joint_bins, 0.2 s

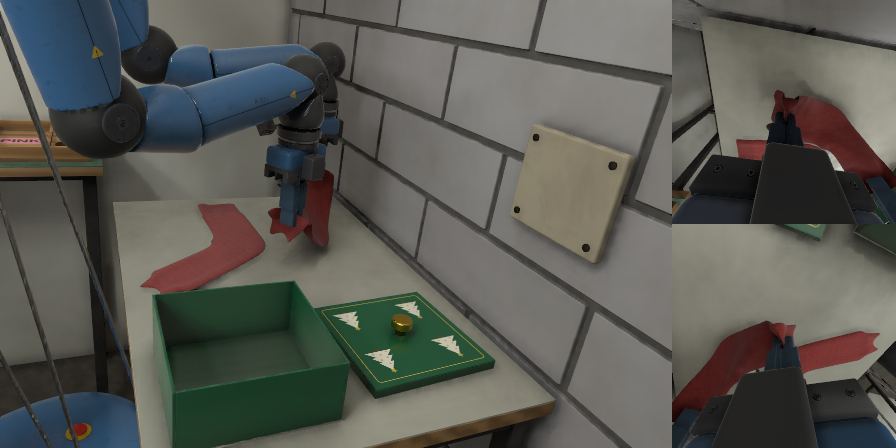R joints -29 10 92 0 -102 86, 445 -13 103, 0 0 -100, -84 -54 0, 4. L joints -2 19 80 0 -99 3, 555 199 109, 0 0 -100, 1 -100 0, 4. Torso joints 684. Base. Camera 191 -798 437, 36 85 -38, 93 -35 12

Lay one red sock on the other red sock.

127 121 146 128 118 125 3 127 118 149 128 116 133 2 128 128 128 128
